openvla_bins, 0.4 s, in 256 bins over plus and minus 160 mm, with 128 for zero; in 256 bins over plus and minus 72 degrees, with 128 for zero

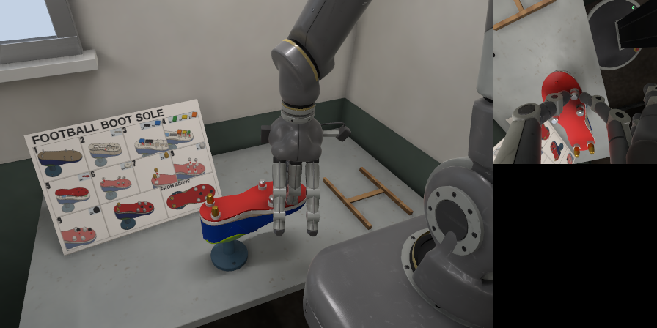R 94 54 707, 1 81 59, -3 59 -81, 16, tips 0 -21 176, 30 120 160, 0 19 178, -30 121 160. Base. Camera 656, -2 -81 -59

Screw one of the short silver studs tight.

128 128 128 128 128 128 11 128 132 128 128 132 125 128 124 128 128 132 124 128 128 128
